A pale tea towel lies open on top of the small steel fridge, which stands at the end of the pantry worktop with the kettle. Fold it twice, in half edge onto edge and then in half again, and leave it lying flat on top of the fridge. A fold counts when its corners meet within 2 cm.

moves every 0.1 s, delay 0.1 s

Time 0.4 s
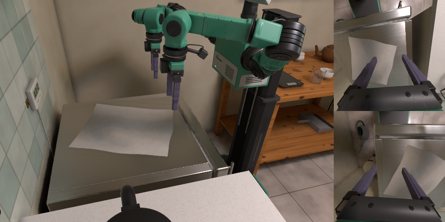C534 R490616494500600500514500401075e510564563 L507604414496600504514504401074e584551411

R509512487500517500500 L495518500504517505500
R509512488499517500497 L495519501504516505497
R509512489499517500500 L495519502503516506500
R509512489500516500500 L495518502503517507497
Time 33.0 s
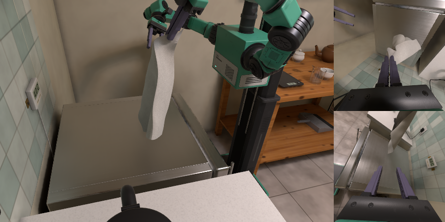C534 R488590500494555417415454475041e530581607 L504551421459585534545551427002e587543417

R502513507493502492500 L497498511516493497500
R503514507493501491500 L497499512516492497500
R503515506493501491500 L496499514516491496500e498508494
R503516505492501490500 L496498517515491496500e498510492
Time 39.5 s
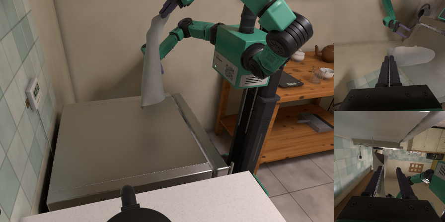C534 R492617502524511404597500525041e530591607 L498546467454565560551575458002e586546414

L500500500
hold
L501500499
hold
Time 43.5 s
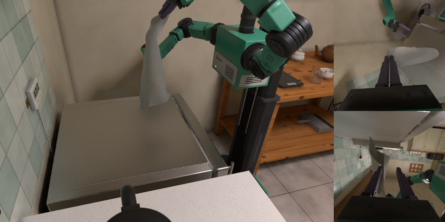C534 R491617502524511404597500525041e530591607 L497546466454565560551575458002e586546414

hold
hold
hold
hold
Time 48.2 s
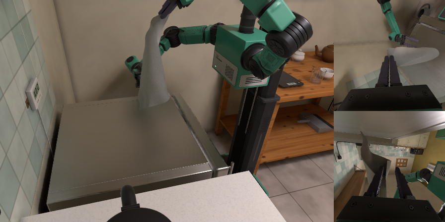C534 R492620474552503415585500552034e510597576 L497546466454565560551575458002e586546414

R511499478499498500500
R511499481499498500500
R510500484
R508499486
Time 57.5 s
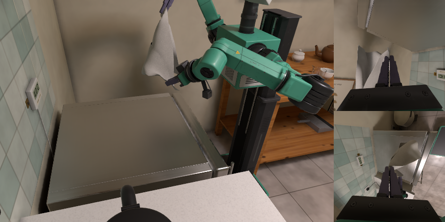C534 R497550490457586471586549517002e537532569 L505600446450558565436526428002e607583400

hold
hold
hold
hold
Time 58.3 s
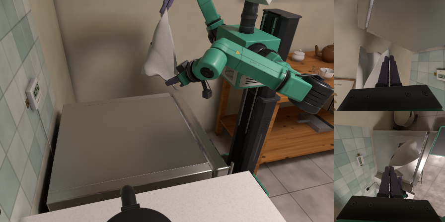C534 R497550490457586471586549517002e537532569 L505600446450558565436526428002e607583400

hold
hold
hold
hold
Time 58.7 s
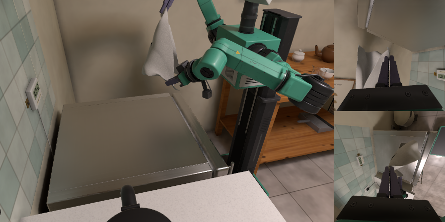C534 R497550490457586471586549517002e537532569 L505600446450558565436526428002e607583400

hold
hold
hold
hold
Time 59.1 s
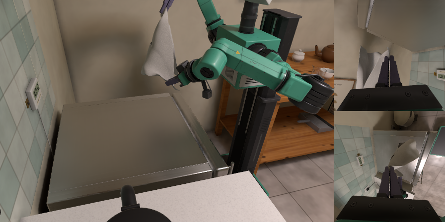C534 R497550490457586471586549517002e537532569 L505600446450558565436526428002e607583400

hold
hold
hold
hold
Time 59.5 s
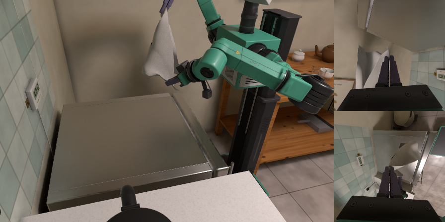C534 R497550490457586471586549517002e537532569 L505600446450558565436526428002e607583400

hold
hold
hold
hold
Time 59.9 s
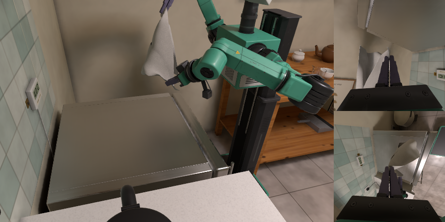C534 R497550490457586471586549517002e537532569 L505600446450558565436526428002e607583400

hold
hold
hold
hold
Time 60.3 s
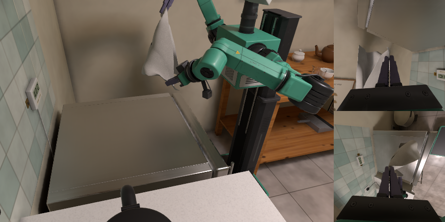C534 R497550490457586471586549517002e537532569 L505600446450558565436526428002e607583400

hold
hold
hold
hold
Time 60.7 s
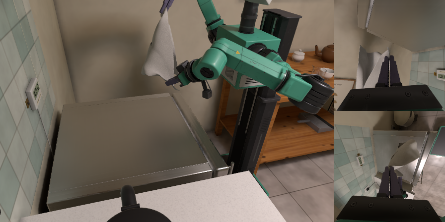C534 R497550490457586471586549517002e537532569 L505600446450558565436526428002e607583400

hold
hold
hold
hold
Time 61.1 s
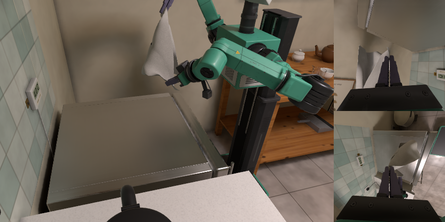C534 R497549490457586471586549517002e537532569 L505600446450558565436526428002e607583400

hold
hold
hold
hold
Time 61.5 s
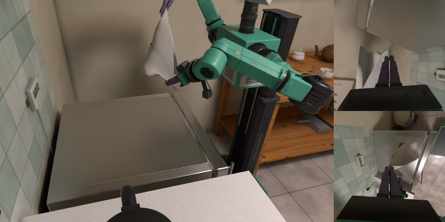C534 R497549490457586471586549517002e537532569 L505600446450558565436526427002e607583400

hold
hold
hold
hold
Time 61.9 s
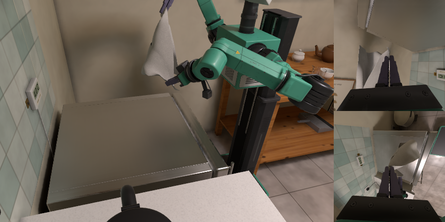C534 R497549490457586471586549517002e537532569 L505600446450558565436526427002e607583400

hold
hold
hold
hold
hold
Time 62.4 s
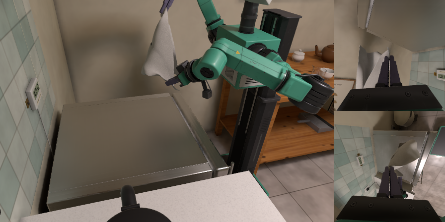C534 R497549490457586471586549517002e537532569 L505600446450558565436526428002e607583400

hold
hold
hold
hold
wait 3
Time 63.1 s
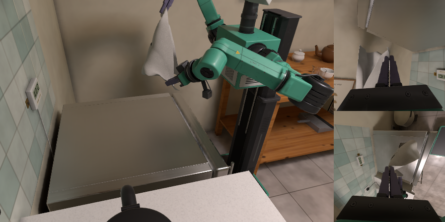C534 R497549490457586471586549517002e537532569 L505600446450558565436526427002e607583400

hold
hold
hold
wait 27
R500498503499500499500 L503497493492503503500
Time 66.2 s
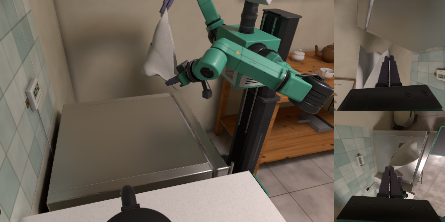C534 R497549490457586471586549517002e537532569 L505600446450558565436526427002e607583400

R500500504499500498500 L505491487486507506500
R500501505499500497500 L506489485484509507500
R500502505500499496500 L506488485484509507500
R499502504500499496500 L505488485484509506500
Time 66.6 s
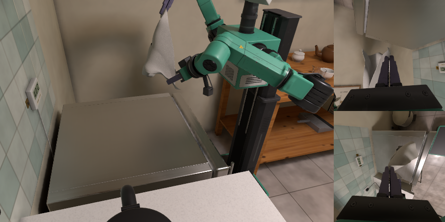C534 R497551490460587472587546517002e536533569 L506596441450564559427507432002e606581400

R499502504500500497500 L505488485483510506500
R499502505500500497500 L505488486483511506500
R500502505500499497500 L505488487484511506500
R499502505499499497500 L505488488484511506500
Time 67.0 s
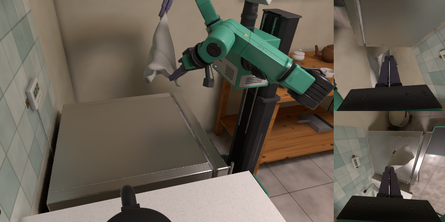C534 R497553491464589473589541518002e535534568 L508590435452571552418486444002e604577400

R499502505499500497500 L505489488483511505500
R499502505500500497500 L505489488483511505500
R499502505 L505489489483511504500
R499503505500499498500 L505489489483511504500
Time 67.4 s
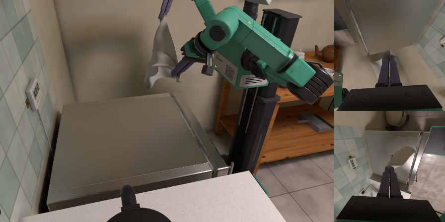C534 R496556491468591474591538519002e534535568 L510584431454577543413468463002e602573401

R499503506500500497500 L504490490483512504500e492492501
R498502507500500497500 L504490490483512503500
R498502506500500497500 L504490490484512502500
R498503506500500497500 L504490490484512502500
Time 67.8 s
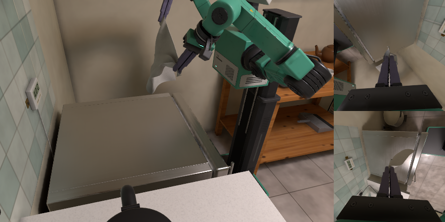C534 R496558491471592475592534520002e532535568 L511579428456583534411457487002e599569401

R498503507500500497500 L505490490483513502500
R498503507500500497500 L505490490483513502500
R498503507501500498500 L505490491483513501500
R497503507501500498500 L504490491483513500500
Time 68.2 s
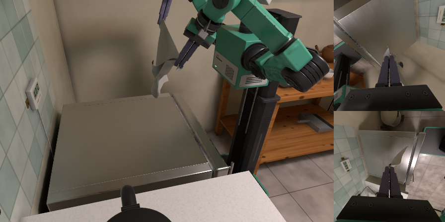C534 R495561491475594476593531521002e531536567 L512574425458587524412454514002e597564403

R497504506501501498500 L504490491484513500500
R497505506501501498500 L504490492484513500500
R497505507501500498500 L505491492483513499500
R497504508501500498500 L505490492483513499500
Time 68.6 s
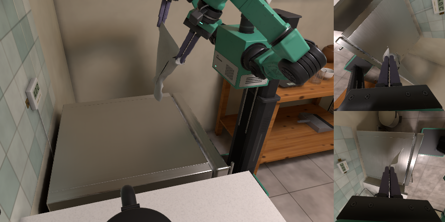C534 R495563491477595478594528522002e530537566 L513569423460591514418458540002e594560405

R497504508502501498500 L505491492484513498500
L504495493488509498500
hold
hold
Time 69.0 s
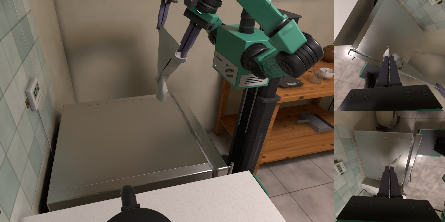C534 R495565491479596479594525523002e529537566 L513566423462592507425465557002e593557406

hold
R497500509
hold
hold
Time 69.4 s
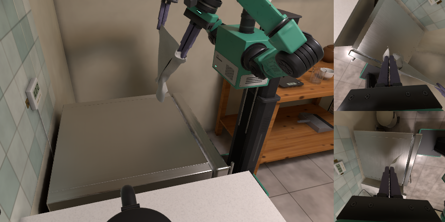C534 R495565491479596479594526523002e529537566 L513566423462592507425465557002e593557406

R501499501500500500500 L501499501500500500500
hold
hold
hold
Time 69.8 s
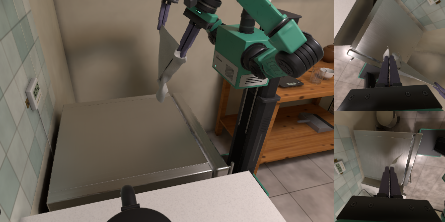C534 R495565490479596479594526523002e529537565 L513566423462592508426464556002e593557406

hold
R499500505
hold
hold
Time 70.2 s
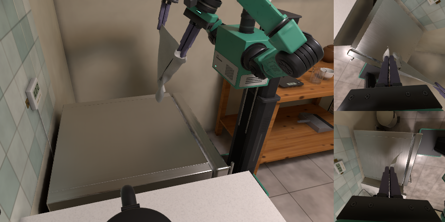C534 R495565490479595479594526523002e529537565 L513566424461592508426464556002e593557406

hold
hold
hold
hold
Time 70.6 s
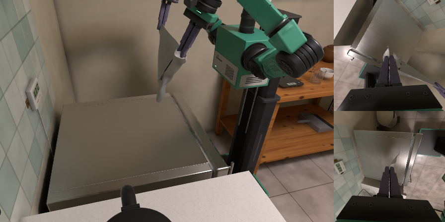C534 R495565490479595479594526523002e529537565 L513566424461592508426464556002e593557406

hold
hold
hold
hold
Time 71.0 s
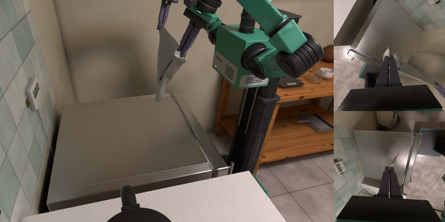C534 R495565490479595479594526523002e529537565 L513566424461592508426464556002e593557406

hold
hold
hold
hold
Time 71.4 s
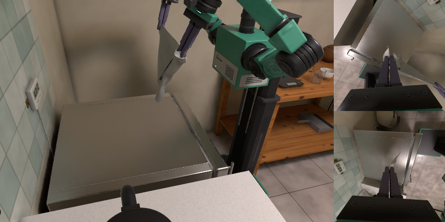C534 R495565490479595479594526523002e529537565 L513566424461592508426464556002e593557406

hold
hold
hold
hold
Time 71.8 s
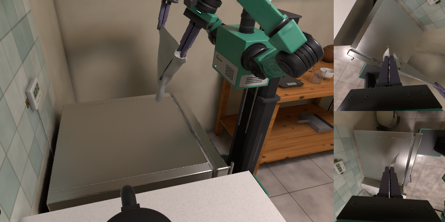C534 R495565490479595479594526523002e529537565 L513566424461592508426464556002e593557406

R500498503 L500501504503493500500
R500496502500500501500 L498503509507487499500
R501495501499500502500 L498503510509485499500
R502494500 L498503511510484500500
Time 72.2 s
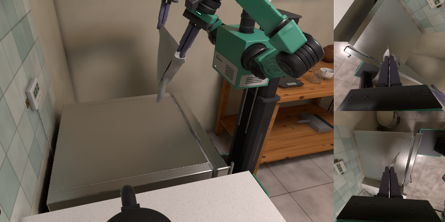C534 R495564490478595479594527522002e530536565 L512567426461592510419461544002e593557406

R503494499499500501500 L498503511511484500500
R502494498499500502500 L498503509511484499500
R502494498499500502500 L498504506511484499500
R502494499499500502500 L499504505511484499500
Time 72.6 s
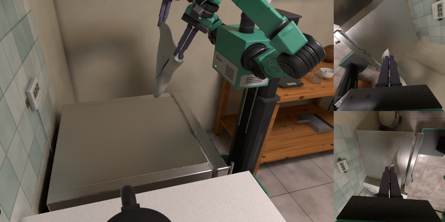C534 R496561489475594478593530522002e531536564 L511569429459590514411457516002e594558405

R502494499 L499505504511485499500
R502493499499500501500 L500505504511485498500
R502493500498500502500 L500506503511485498500
R501493500498500502500 L499506503511485498500
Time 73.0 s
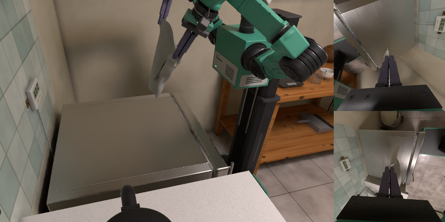C534 R496559488473594477592532521002e532535564 L510571430457588519410459488002e596561404

R501492500498500502500 L500506503512485497500
R502493500498500502500 L500506503512485497500
R502493499498500502500 L500507503511485497500
R501493499499500502500 L500507503511485497500
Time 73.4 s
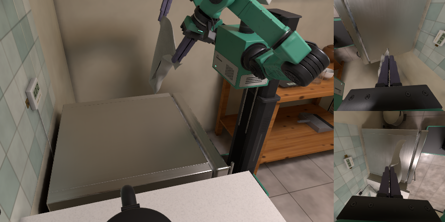C534 R496556487471592474591535520002e533534564 L509575431455586525414467460002e598564403

R501492500499500502500 L500506504511486496500
R502492500499500503500 L500506504511486496500
R502492499499500503500 L500507504511486496500
R502492499499500503500 L500507505512486496500
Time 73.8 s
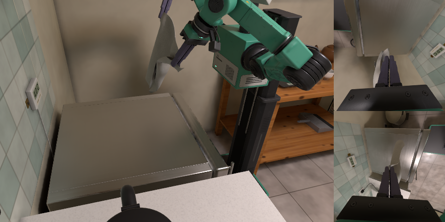C534 R497553487467591473590538520002e534533563 L509578432454584529424480438002e600566402

R502493499499500502500 L500507505512486496500
R502493499499500502500 L500507505512486495500
R502492499499500503500 L500507506512486495500
R502492499499500503500 L499506506511486495500
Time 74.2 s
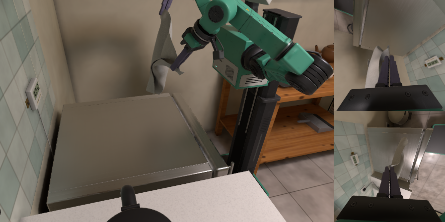C534 R497550486465589472589541519002e535532563 L509582434453581535439498421002e601569402

R503492499498500503500 L500506506511487494500
R503492499498501503500 L500507507512487494500
R502492499499501503500 L499507507512487494500
R502492498499500503500 L499507506512487494500
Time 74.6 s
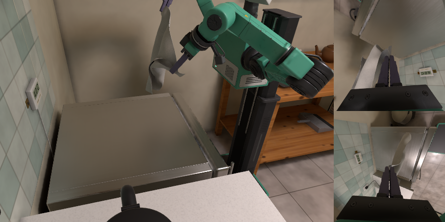C534 R498546484461587471587546518002e537531562 L508585436452579539457518411002e602571401

R502492498499500503500 L500508506512487494500
R502492499499500503500 L500507507511488494538
R502494500 L500504505507493496500
hold
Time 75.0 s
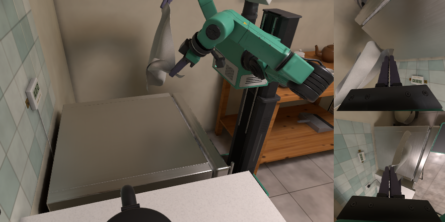C534 R498543483457585470585549518002e538531561 L507588438451576543476536410002e603573401

hold
L501499501500500500500
hold
L502498501501499500500
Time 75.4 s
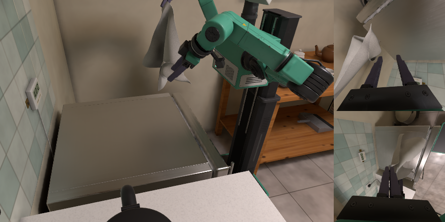C534 R498543483457585469585549517002e538531561 L507589439451576544477537410040e603574401

L504496497505495497500
L506494493509490495500
L507493492512488494500
L507493492513489493500
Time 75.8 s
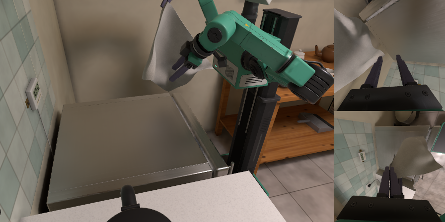C534 R498543483457585469585549517002e538531561 L509587436450574546488547413040e605576401

L507494492512489493500
L507496493512489493500
L506497495512489492500
L505498496512489492500
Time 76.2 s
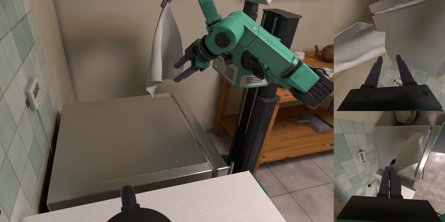C534 R498543483457585469585549517002e538531561 L512585432450569552509564423040e607579400

L505499497512489492500
L505500498512489492500
L505501499512489492500
L505503499512489492500
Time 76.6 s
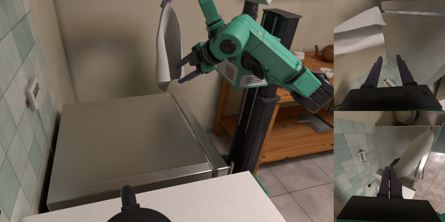C534 R498543483457585469585549517002e538531561 L513585431449565556529574440040e609583401

L505504498512489492500
L504504499513490492500
L504504499513490491500e506506501
L504505499512490491500e507504501
